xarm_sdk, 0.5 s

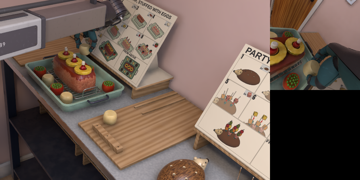R 667 378 118, 1 8 -100, -52 85 6, 39, tips 14 19 122, 24 73 123, 7 73 123, -8 28 64, -17 31 56. Base. Camera 82 -802 731, 51 69 -52, 84 -53 12
arm.set_servo_cartesian([667.4, 378.2, 118.4, 176.3, 3.0, -148.5])
arm.set_gripper_position(355)
arm.move_thumb(14.3, 19.1, 121.8)
arm.move_index(23.7, 73.1, 122.7)
arm.move_middle(6.7, 72.8, 122.8)
arm.move_ring(-7.7, 28.4, 64.0)
arm.move_little(-16.8, 31.2, 56.3)
base.move(0.0, 0.0, 0.0)

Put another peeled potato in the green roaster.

arm.set_servo_cartesian([667.5, 419.1, 77.2, 176.0, 3.3, -146.5])
arm.set_gripper_position(218)
arm.move_thumb(15.0, 33.1, 118.8)
arm.move_index(22.6, 66.1, 121.7)
arm.move_middle(6.8, 65.7, 120.8)
arm.move_ring(-7.8, 28.3, 63.5)
arm.move_little(-16.3, 31.3, 56.8)
base.move(0.0, -0.2, 0.0)
